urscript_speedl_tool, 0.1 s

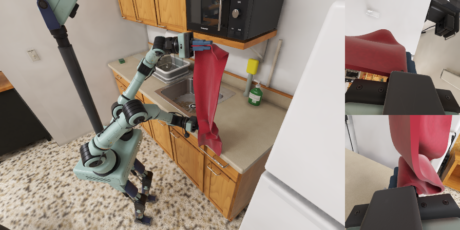R 140 653 669, 92 2 -40, -37 -32 -87, 7. L 120 226 694, 88 -7 -47, 1 -99 16, 8. Camera 1706, -6 63 78, 100 10 0

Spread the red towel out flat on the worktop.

speedl(in_tool([0.116, 0.049, 0.011, 0.17, 0.13, -1.06]), a=5) # right
rq_move(255) # right
speedl(in_tool([0.162, -0.039, -0.046, 0.03, 0.21, -0.19]), a=5) # left
rq_move(255) # left
